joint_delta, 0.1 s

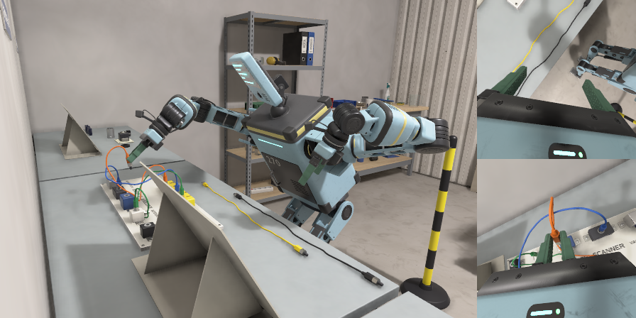R joints 143 5 -103 60 -109 66 75, 752 -25 1049, 75 -3 -67, -15 -98 -12, 16. L joints 89 116 -35 127 -44 80 -44, 313 393 1035, 20 -43 -88, -90 -43 1, 110. Torso joints 327. Base. Camera 1016 1109 1354, -51 -82 -27, -85 52 1

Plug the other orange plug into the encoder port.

R468529451561396429529484 L500500499500500500499500 B500500500
